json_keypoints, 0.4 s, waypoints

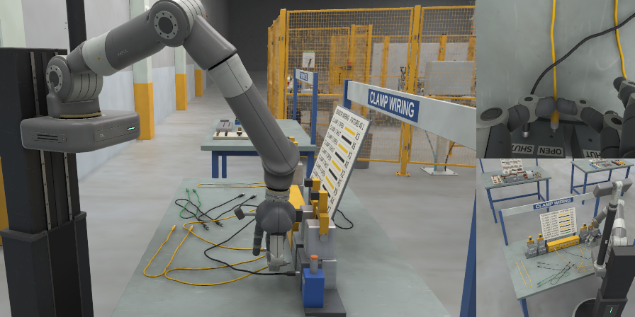R 621 27 898, -5 -2 -100, -43 91 0, 0, tips 0 -12 157, 30 95 176, 0 10 160, -30 95 176. Base. Camera 933 -948 1409, -37 90 -22, 92 38 0
{"arm": {"points": [627.3, 29.9, 1018.1, 625.6, 17.9, 898.3, 617.1, 36.0, 898.2], "thumb": [0.0, -11.8, 157.4], "index": [30.3, 94.9, 176.1], "middle": [0.0, 9.7, 159.6], "ring": [-30.3, 94.7, 176.5]}, "base": [0.0, 0.0, 0.000]}

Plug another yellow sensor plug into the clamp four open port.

{"arm": {"points": [631.5, 29.3, 1015.6, 630.3, 17.7, 895.8, 621.4, 36.2, 895.8], "thumb": [0.0, 0.3, 150.4], "index": [30.3, 97.9, 175.1], "middle": [0.0, -8.8, 148.0], "ring": [-30.3, 97.7, 174.5]}, "base": [0.0, 0.0, 0.001]}
